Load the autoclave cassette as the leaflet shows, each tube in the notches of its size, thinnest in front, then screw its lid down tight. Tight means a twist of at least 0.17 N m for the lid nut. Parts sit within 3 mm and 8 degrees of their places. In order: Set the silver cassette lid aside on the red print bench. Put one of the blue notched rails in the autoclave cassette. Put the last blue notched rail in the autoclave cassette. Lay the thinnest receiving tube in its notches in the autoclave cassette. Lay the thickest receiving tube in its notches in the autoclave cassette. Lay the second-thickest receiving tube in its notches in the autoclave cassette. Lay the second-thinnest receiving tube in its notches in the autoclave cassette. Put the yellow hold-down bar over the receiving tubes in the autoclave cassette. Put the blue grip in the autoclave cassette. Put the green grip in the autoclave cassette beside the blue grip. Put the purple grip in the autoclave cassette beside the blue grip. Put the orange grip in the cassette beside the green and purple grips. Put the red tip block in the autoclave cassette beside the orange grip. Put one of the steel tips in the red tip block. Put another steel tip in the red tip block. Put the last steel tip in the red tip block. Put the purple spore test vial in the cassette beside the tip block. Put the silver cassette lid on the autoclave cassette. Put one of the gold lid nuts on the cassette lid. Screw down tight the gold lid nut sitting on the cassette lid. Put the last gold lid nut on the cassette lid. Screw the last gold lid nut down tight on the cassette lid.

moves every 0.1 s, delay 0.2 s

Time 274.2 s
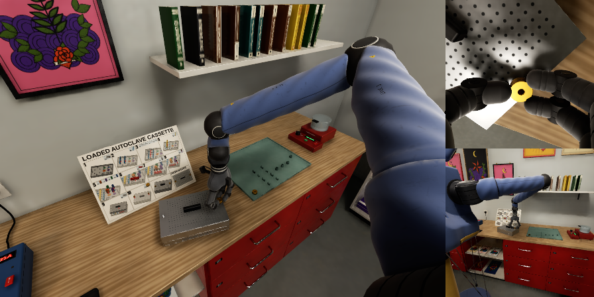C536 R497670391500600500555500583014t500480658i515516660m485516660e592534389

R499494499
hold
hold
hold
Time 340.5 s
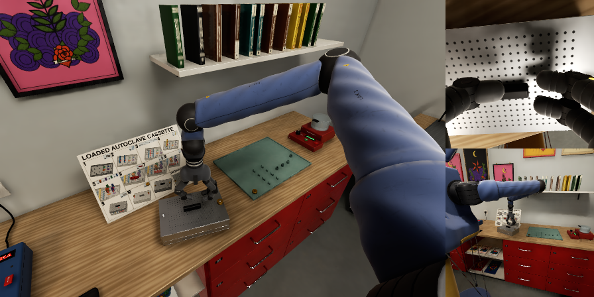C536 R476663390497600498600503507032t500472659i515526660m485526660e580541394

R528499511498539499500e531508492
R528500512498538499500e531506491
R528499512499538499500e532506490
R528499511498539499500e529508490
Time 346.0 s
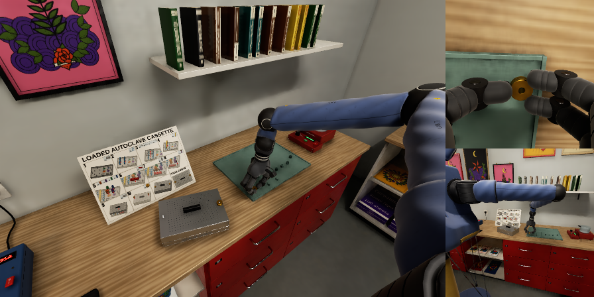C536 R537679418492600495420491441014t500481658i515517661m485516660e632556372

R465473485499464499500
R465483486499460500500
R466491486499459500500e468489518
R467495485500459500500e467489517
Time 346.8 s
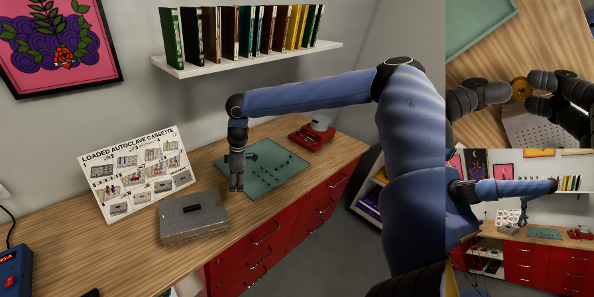C536 R512664407500600491506491401014t500481658i515517661m485516660e611544383

R467497483500460500500e460485512
R468499483500460500500e462491511
R470499485500460500500e464493509
R469498485500459500500e464492508
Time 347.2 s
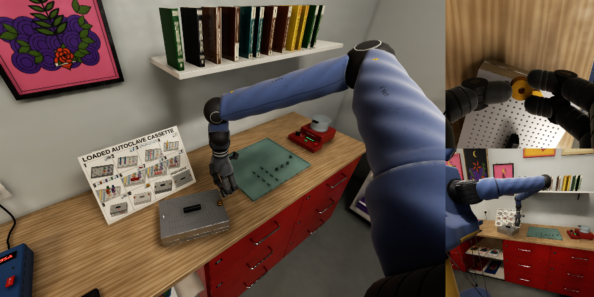C536 R499664401505600493561491422014t500481658i515517661m485516660e594535389

R469498485500459501500e464491506
R468497484500459501500e464491505
R468498484500459500500t500505498i500494496
R468498484500460500500
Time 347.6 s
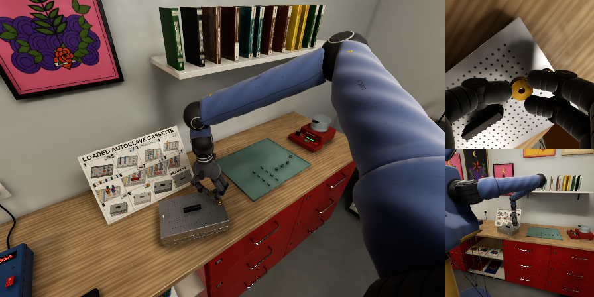C536 R486664395508600497595491470014t500481658i515517661m485516660e578531392

R468498483500460501500
R469499483500460501500e471501502
R469499483501459501500e472502502
R468499483500459500500e470498501
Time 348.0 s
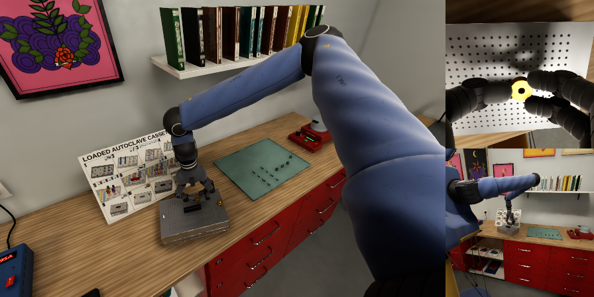C536 R473664389508600502596491528014t500481658i515517660m485516660e563528394

R468498484500459500500e469494499
R467499484500460500500
R465499482500463501500
R462501481500466501500
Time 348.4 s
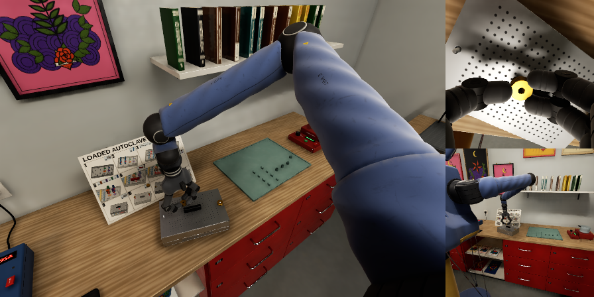C536 R460664382506600507563491577014t500481658i515517660m485516660e549526394

R466504483500476501500
R471507486500486500500
R481508491
R490507494
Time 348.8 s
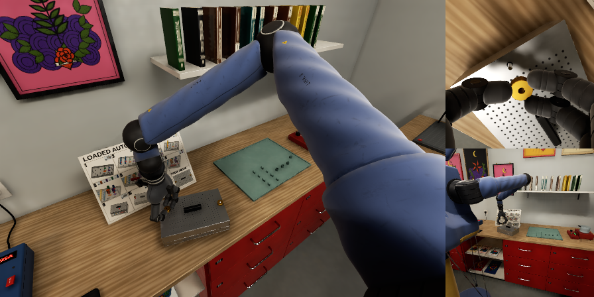C536 R446665376502600508526492596014t500481658i515517660m485516660e535525393

R498504497500500501500
hold
hold
hold
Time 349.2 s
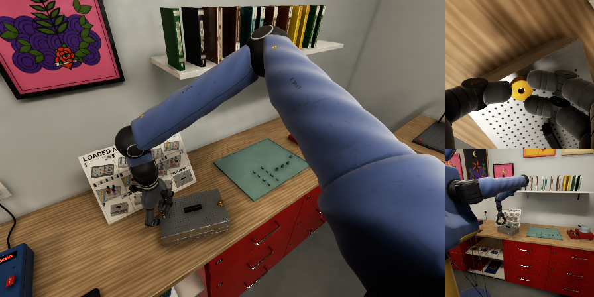C536 R442668374502600508523492597014t500481658i515517660m485516660e530528392

R499499499501500500500
R499500500502500499500
R500501500502500498500
R500502499
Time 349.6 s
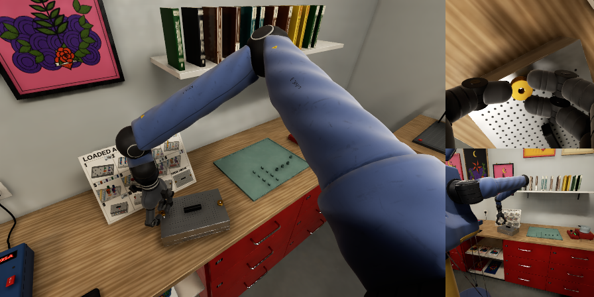C536 R442669374502600509523491597014t500481658i515517660m485516660e530528393

R500503499501500499500e494500499
R500503499e495501499
R499502499
R500503499
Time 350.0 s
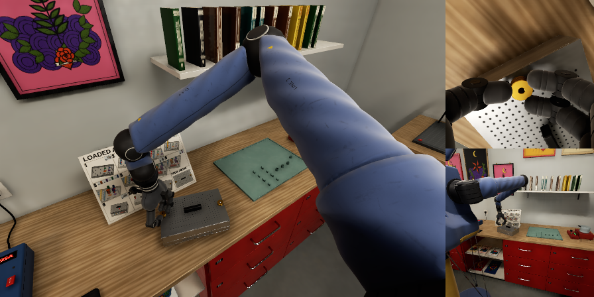C536 R442670375504599510523489597014t500481658i515517660m485516660e527528392

R500498499
hold
hold
hold
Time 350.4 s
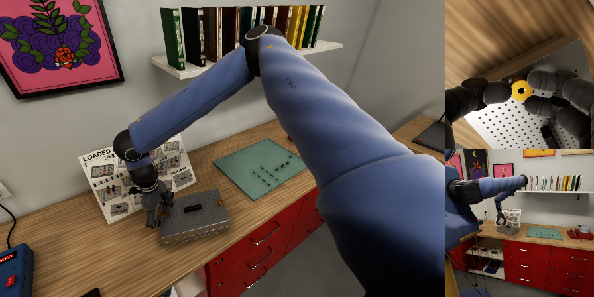C536 R442670375504599511523489597014t500480658i515517660m485516660e526527392

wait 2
R500499498
hold
R501499498
R500500498
hold
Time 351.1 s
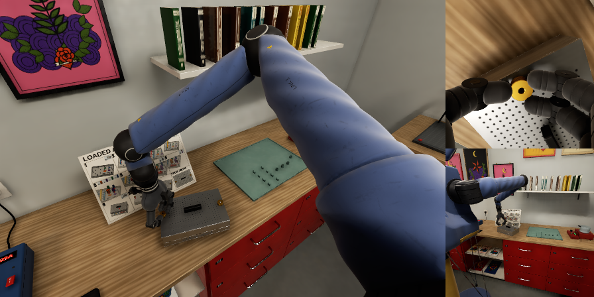C536 R443670374504599510523489597014t500480658i515517660m485516660e527527392

R499500498
R500501498
R500502498
R499503498
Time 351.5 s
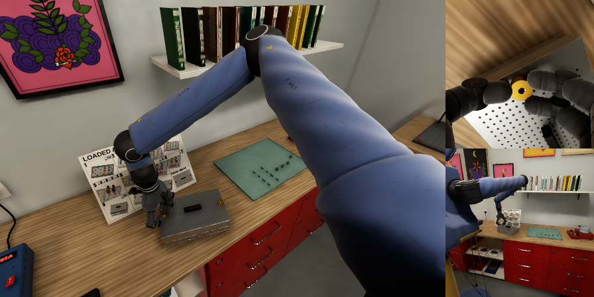C536 R443670374504599511523489597014t500481658i515517660m485516660e527527392

R499502498
R499501498
R499501498
R498501498
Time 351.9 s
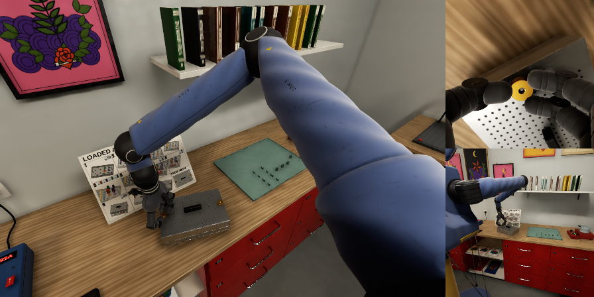C536 R443672374504599510523489597014t500481658i515517660m485516660e526528392

hold
hold
R499498498
hold
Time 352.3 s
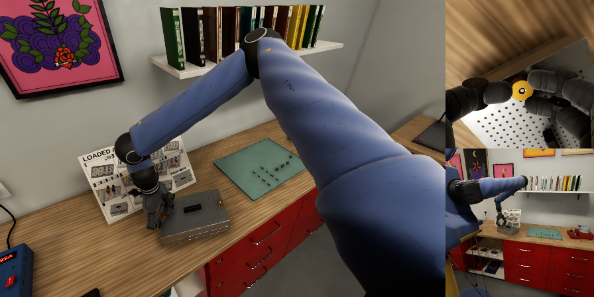C536 R443672374504599510523489597014t500481658i515517660m485517660e526529392

hold
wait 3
R498498498500521500500
R498498499500542500500
R497498499500552500500
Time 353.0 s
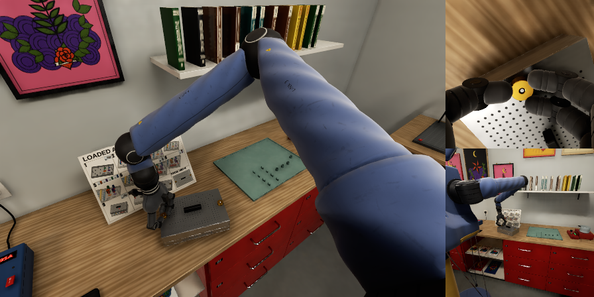C536 R443672374504599510525489596014t500481658i515517660m485517660e526529392

R498498499500553500500e500517503
R498498500500555500500
R499498500500556500500
R499498500500556500500
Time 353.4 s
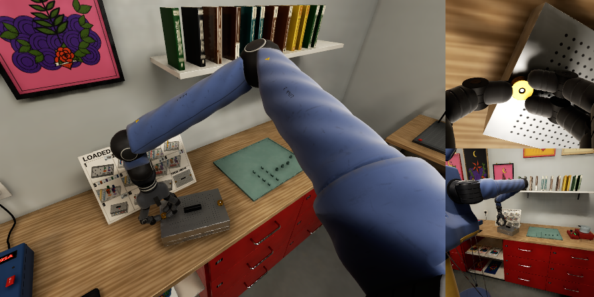C536 R443672374510599505583489554014t500481658i515517660m485516660e526535393

R499498501500555500500e512520504
R500498501500555500500
R500498500500554500500
R500499500500552500500e521521504
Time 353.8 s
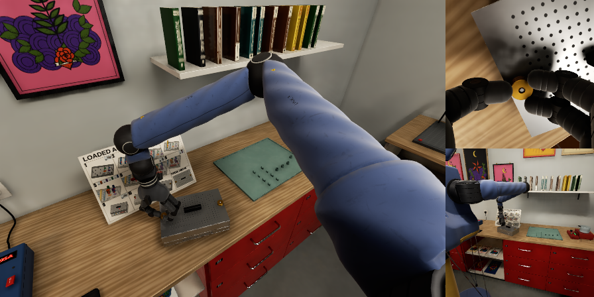C536 R443672375510599496597489477014t500481659i515517660m485516660e531543395

R501499499500552500500
R501499499500552500500e523517503
R501499499500552500500
R501499499500551500500
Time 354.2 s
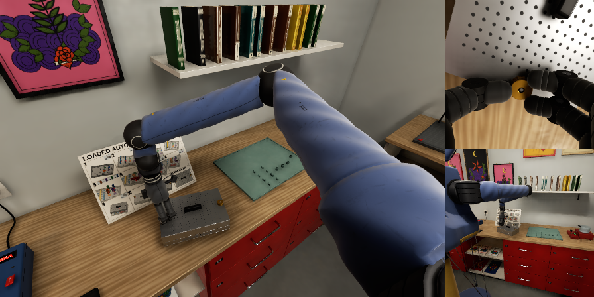C536 R443672375504599490553489416013t500481659i515517660m485516660e539551397

R502499499500550500500
R502499498500550500500e520517501
R502499498500550500500
R502499498500549500500
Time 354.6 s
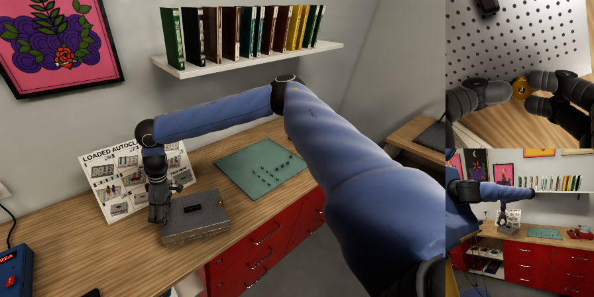C536 R443672375496599489483489402014t500481659i515517660m485516660e548558398

R502499497500548500500e513513499
R501499497500547500500
R501499497500545500500
R501499496500546500500e504508500
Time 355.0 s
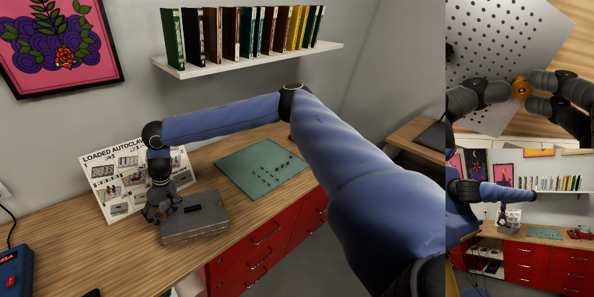C536 R443674375490599494423489437014t500481659i515517660m485517660e555565397

R501499496500546499500
R500499496500545499500
R500499497500545500500
R500499497500545500500e488491500
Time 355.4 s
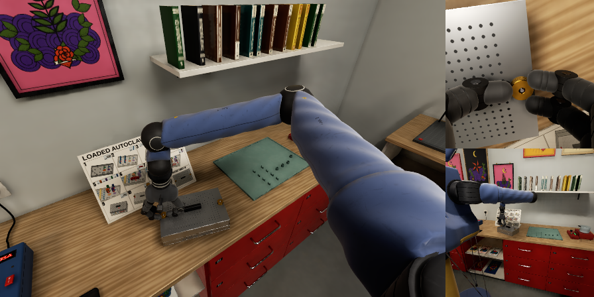C536 R443671375489599501401489498014t500481658i515517660m485517661e556566397

R500499497500544500500e486482501
R499500497500540499500t500502499i500495498m500495498
R500500498500524500500t500501499i500499499m500499499
R500500498500508500500t500499500i500501500m500501500
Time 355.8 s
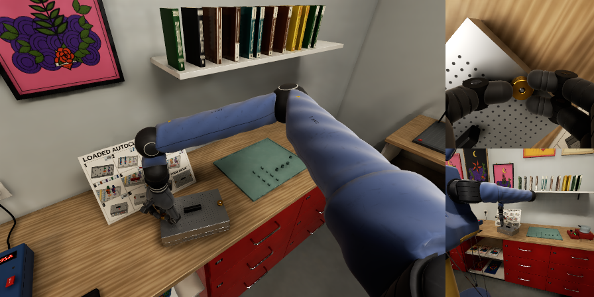C536 R443672374492599508419488558014t500481658i515517660m485518661e551564398

Rt500497500i500503500m500502500
Rt500496500i500504500m500503500
R500499499t500495500i500505500m500505500
Rt500494500i500509500m500508499
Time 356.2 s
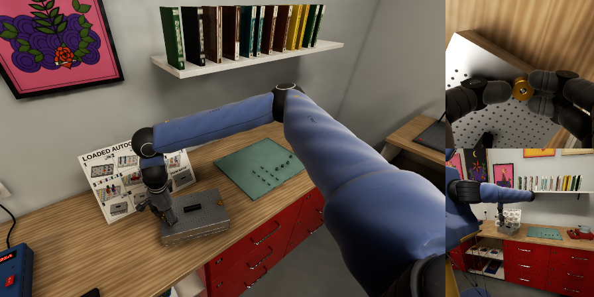C536 R443672374493599509428489569017t500479658i515518660m485520661e549565398

Ri500506500m500506499
Rm500503500
hold
R499498499500496499500e499495500
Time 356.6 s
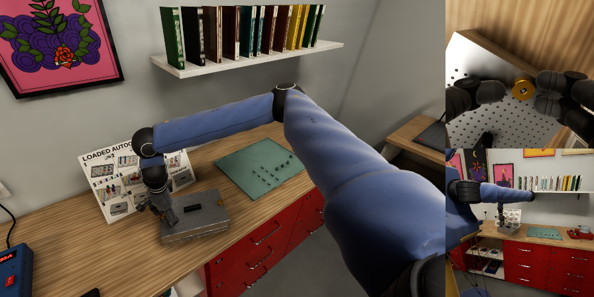C536 R444672374493599509428489569031t500473658i515526660m485527660e549565398

R499498499499481498500
R499498499498465498500e501476501
R500500499498456497500
R499497500498453497500e497482500
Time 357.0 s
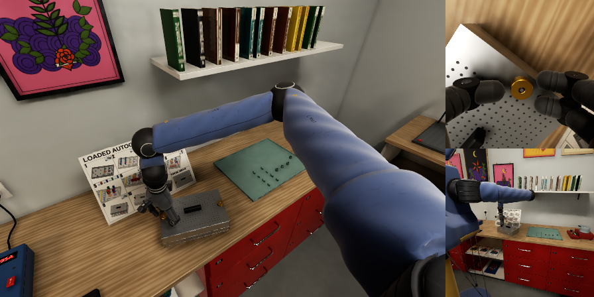C536 R443673374493600506417491554032t500473658i515526660m485527660e549564398

R499499499498452496500
R499499499500451496500
R499499499501451496500e486486499
R499498499501450497500
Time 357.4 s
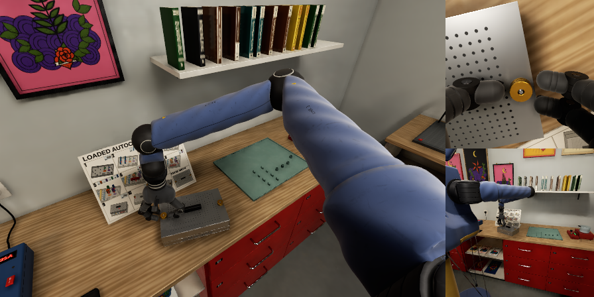C536 R443672374496600500401496490032t500473658i515526660m485527660e546555398

R499498499501449498500
R500499498500450499500e495490499
R500498499500450500500
R500499499500450500500e495488498
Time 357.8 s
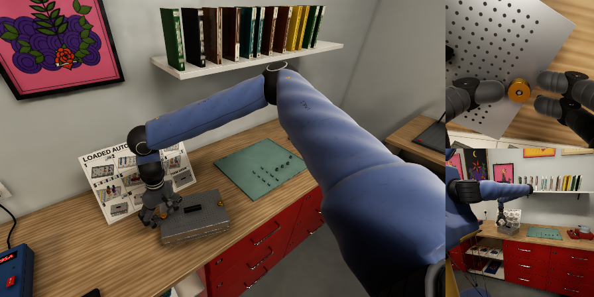C536 R443673374500600500433500426032t500473658i515526660m485527660e542550397

R499499499500450500500
R499498499500450500500
R499498499500450500500e495486498
R500499499501451500500
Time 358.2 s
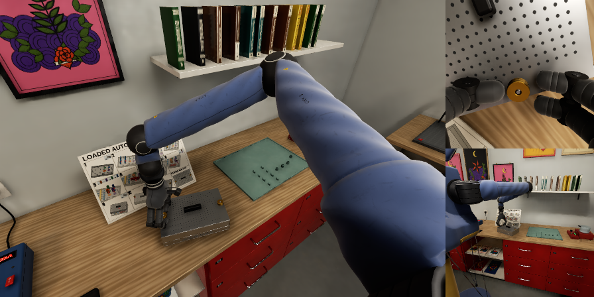C536 R443672374500600500500500400032t500473658i515526660m485527660e540543396

R500499498500453500500e500497500
R500498498500455500500
R500499499500454500500
R499499499500452500500
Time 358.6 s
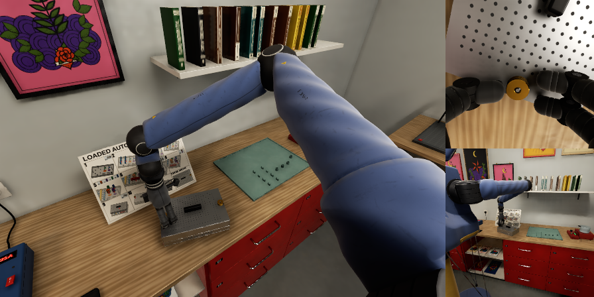C536 R443673374500600499565500424032t500473658i515526660m485527660e538539396

R499499499500450500500e496487498
R499498499500450500500
R500498499500450500500e495485497
R500499498500450500500
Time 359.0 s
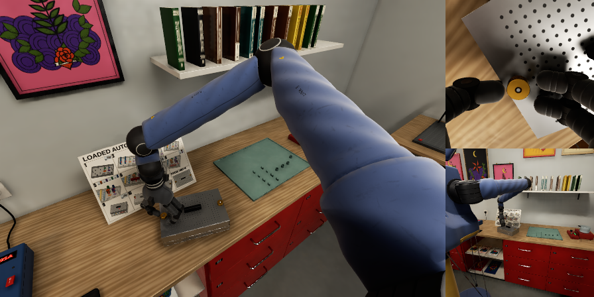C536 R443673374500600500599500484032t500473658i515526660m485527660e536535395

R500499499500450501500e494486496
R499498499500450500500
R499498498500449500500
R499499498500449500500e491485495
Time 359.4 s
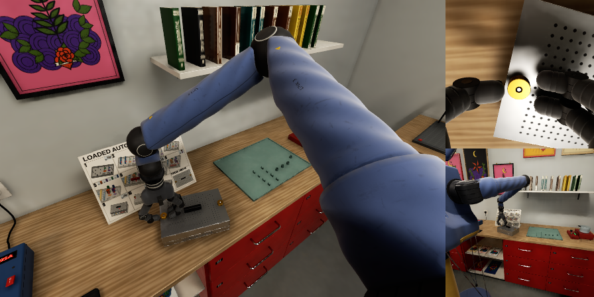C536 R443673375500600500584500554032t500473658i515526660m485527660e533528393

R500499499500451500500
R499498499500467500500
R500498499500485500500
R500499499
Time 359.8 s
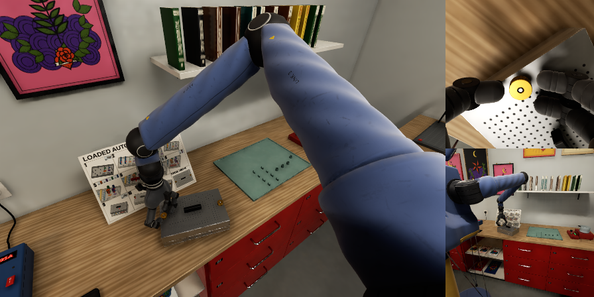C536 R443673375500600500529500596032t500473658i515526660m485527660e528521391

hold
hold
hold
Rt500504501i500498501m500497500
Rt500506501i500496501m500495500
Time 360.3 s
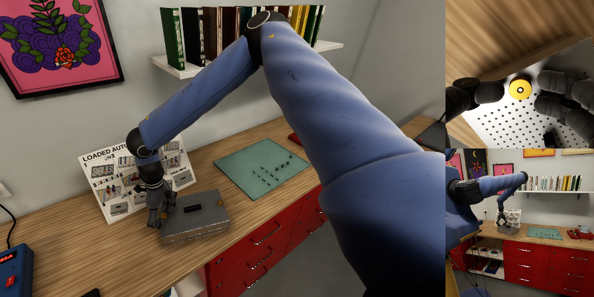C536 R443673375500600500523500597032t500473658i515526660m485527660e528520390

R499499499i500495500m500495500
Rt500503500i500495500m500495500
Rt500498500i500495500m500495500
Ri500495500m500495500
Ri500495500m500495500
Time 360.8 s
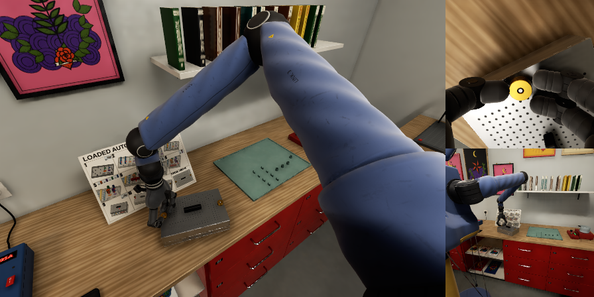C536 R443673375500600500523500597021t500478659i515522660m485522660e528520390

Ri500495500m500495500
Ri500495500m500495500
Rt500502499i500499499m500499499
Rt500504498i500499498m500499498
Rt500506497i500497497m500497497
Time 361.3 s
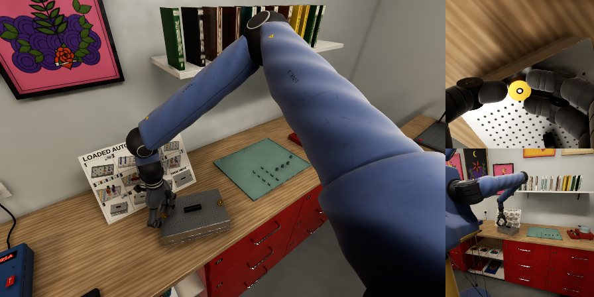C536 R443673375500600500523500597017t500476659i515515661m485515661e528520390

R499498498500502500500t500506497i500495497m500495497
R500498498500517500500t500505498
R500498498500536500500t500505499i500494498m500494498
R500499498500547500500e510516506
R500499498500550500500m500493497
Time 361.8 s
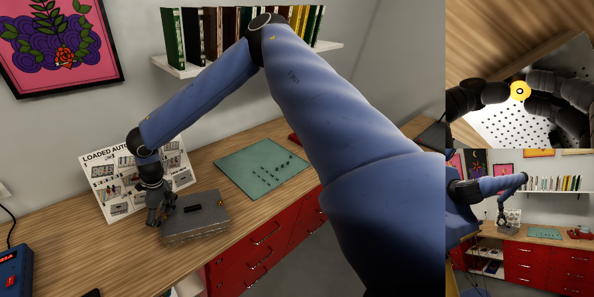C536 R443673375500600500539500592014t500479658i515515660m485516660e529521391

R500499498500551500500t500505498
R500499498500551500500e509519505
R500499498500551500500
R499499498500551500500
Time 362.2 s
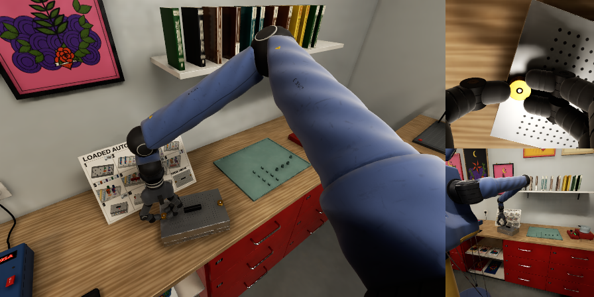C536 R443673375500600499590500543014t500479658i515515660m485515661e533528393

R499499498500550500500e507517504
R499499498500550499500
R499499498500550499500
R499499498500551500500e507517503
